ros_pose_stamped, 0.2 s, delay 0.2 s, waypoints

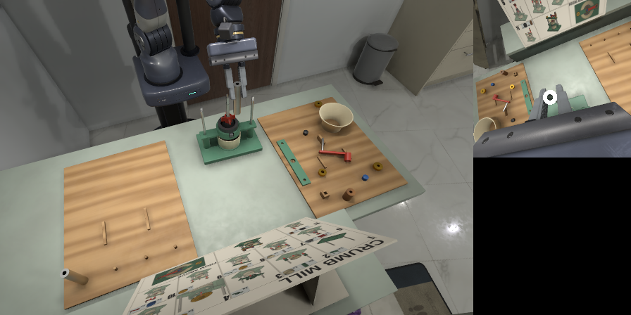R 573 131 1143, 57 -8 -82, -12 -99 1, 18. Base. Camera 1039 -62 1582, -53 22 -82, 38 93 0
pose: {position: {x: 0.5734, y: 0.1312, z: 1.1430}, orientation: {x: 0.952, y: -0.057, z: 0.300, w: 0.022}}
gripper: {position: 0.0182}
base: {forward: 0.0000, left: 0.0000, turn_left: 0.000}

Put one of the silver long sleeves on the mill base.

pose: {position: {x: 0.5196, y: 0.1948, z: 1.1412}, orientation: {x: 0.950, y: -0.081, z: 0.301, w: 0.026}}
gripper: {position: 0.0113}
base: {forward: 0.0001, left: -0.0001, turn_left: 0.000}
